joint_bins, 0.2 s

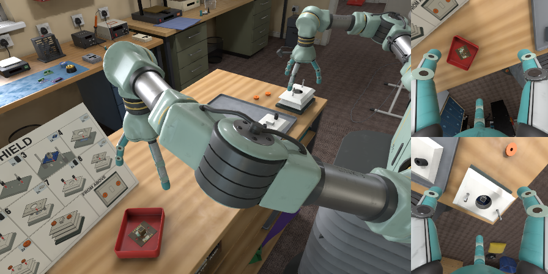R joints 111 66 -102 99 -120 118 -92, 459 -419 122, 0 1 -100, -11 -99 -1, 142, tips 0 -80 147, 70 40 146, -70 40 147. L joints 121 37 -115 65 -105 118 -106, 579 327 221, 0 0 -100, 0 -100 0, 142, tips 0 82 147, 71 -41 147, -71 -41 147. Torso joints 306. Base. Camera 208 636 655, 45 -64 -62, -84 -54 -5

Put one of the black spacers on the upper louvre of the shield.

129 123 130 131 129 130 135 230 128 136 128 120 123 129 135 124 128 128 128 128 128 128 128 128 255 128 128 128 128 128 128 128 128 128 128 128 128 128
